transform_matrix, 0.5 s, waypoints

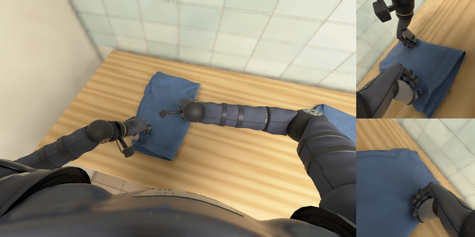R 475 38 817, 1 0 -100, 97 25 1, 9, tips 15 35 124, 21 59 125, 4 59 125, -13 53 121, -28 55 110. L 339 198 820, 0 0 -100, -83 56 0, 16, tips 15 -32 124, 20 -63 125, 4 -63 125, -13 -59 122, -28 -61 109. Base. Head 9 60. Camera 115 10 1414, 49 7 -87, 15 -99 0
right matrix: -0.246 0.969 0.006 0.475 0.969 0.246 0.004 0.038 0.002 0.007 -1.000 0.817; gripper: 0.009; thumb: 0.015 0.035 0.124; index: 0.021 0.059 0.125; middle: 0.004 0.059 0.125; ring: -0.013 0.053 0.121; little: -0.028 0.055 0.110
left matrix: -0.563 -0.826 0.003 0.339 -0.826 0.563 0.002 0.198 -0.003 -0.001 -1.000 0.820; gripper: 0.016; thumb: 0.015 -0.032 0.124; index: 0.020 -0.063 0.125; middle: 0.004 -0.063 0.125; ring: -0.013 -0.059 0.122; little: -0.028 -0.061 0.109
base: 0.000 0.000 0.000
head: 0.150 1.052

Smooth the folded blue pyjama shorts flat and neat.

right matrix: -0.245 0.970 0.000 0.474 0.970 0.245 0.002 0.037 0.002 0.001 -1.000 0.813; gripper: 0.011; thumb: 0.016 0.033 0.124; index: 0.021 0.060 0.126; middle: 0.004 0.059 0.126; ring: -0.013 0.054 0.121; little: -0.028 0.056 0.110
left matrix: -0.563 -0.826 0.001 0.329 -0.826 0.563 0.003 0.200 -0.003 0.001 -1.000 0.818; gripper: 0.017; thumb: 0.015 -0.031 0.124; index: 0.020 -0.063 0.124; ring: -0.013 -0.058 0.122; little: -0.028 -0.060 0.109
